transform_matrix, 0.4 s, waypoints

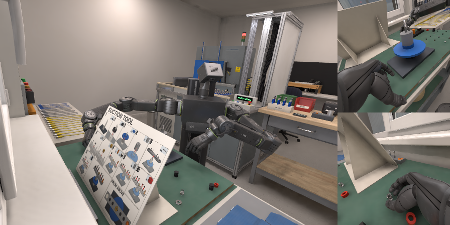R 416 -551 830, 17 72 -67, 95 -30 -8, 19, tips 13 24 104, 20 55 106, 6 55 105, -8 34 55, -18 33 50. L 409 -74 867, -34 -19 -92, -50 87 0, 38, tips 13 -5 105, 13 -73 105, 5 -37 62, -9 -34 55, -18 -32 50. Base. Camera 1202 -182 1273, -96 -3 -27, -6 100 8
right matrix: 0.254 0.952 0.172 0.416 0.626 -0.298 0.720 -0.551 0.737 -0.075 -0.672 0.830; gripper: 0.019; thumb: 0.013 0.024 0.104; index: 0.020 0.055 0.106; middle: 0.006 0.055 0.105; ring: -0.008 0.034 0.055; little: -0.018 0.033 0.050
left matrix: -0.796 -0.501 -0.339 0.409 -0.463 0.865 -0.191 -0.074 0.389 0.005 -0.921 0.867; gripper: 0.038; thumb: 0.013 -0.005 0.105; index: 0.013 -0.073 0.105; middle: 0.005 -0.037 0.062; ring: -0.009 -0.034 0.055; little: -0.018 -0.032 0.050
base: 0.000 0.000 0.000

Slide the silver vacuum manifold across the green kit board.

right matrix: 0.231 0.960 0.159 0.443 0.705 -0.278 0.652 -0.576 0.670 -0.039 -0.741 0.870; gripper: 0.024; thumb: 0.013 0.021 0.104; index: 0.020 0.057 0.106; middle: 0.006 0.057 0.106
left thumb: 0.013 -0.004 0.105; middle: 0.005 -0.036 0.062
